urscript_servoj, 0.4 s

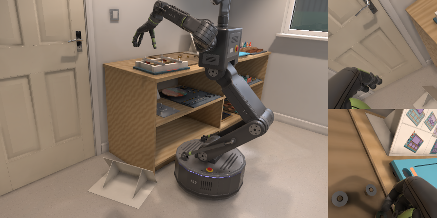R joints 89 82 -99 72 61 -59 61, 448 -683 833, 0 0 -100, 50 -86 -1, 8, tips 17 30 107, 18 62 108, 6 44 67, -10 40 59, -21 40 54. L joints 67 121 -38 126 110 -72 14, 282 431 1058, 0 0 -100, -100 0 0, 96, tips 15 12 123, 21 -106 124, 4 -106 125, -13 -107 122, -28 -104 102. Torso joints 324. Base. Camera -586 1580 1254, 50 -78 -37, -83 -55 3
servoj([1.5500, 1.4336, -1.7273, 1.2613, 1.0610, -1.0291, 1.0701]) # right
rq_move(234) # right
set_thumb([0.017, 0.030, 0.107]) # right
set_index([0.018, 0.062, 0.108]) # right
set_middle([0.006, 0.044, 0.067]) # right
set_ring([-0.010, 0.040, 0.059]) # right
set_little([-0.021, 0.040, 0.054]) # right
servoj([1.1674, 2.1099, -0.6707, 2.1906, 1.9128, -1.2499, 0.2519]) # left
rq_move(0) # left
set_thumb([0.015, 0.012, 0.123]) # left
set_index([0.021, -0.106, 0.124]) # left
set_middle([0.004, -0.106, 0.125]) # left
set_ring([-0.013, -0.107, 0.122]) # left
set_little([-0.028, -0.104, 0.102]) # left
set_torso([0.324])
set_base([0.000, 0.000, 0.0000])

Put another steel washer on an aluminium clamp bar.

servoj([1.5635, 1.4373, -1.7135, 1.2663, 1.0608, -1.0519, 1.0568]) # right
rq_move(255) # right
set_thumb([0.018, 0.033, 0.105]) # right
set_index([0.019, 0.058, 0.106]) # right
set_middle([0.006, 0.045, 0.064]) # right
set_ring([-0.010, 0.041, 0.058]) # right
set_little([-0.021, 0.041, 0.052]) # right
set_base([0.000, 0.000, 0.0001])
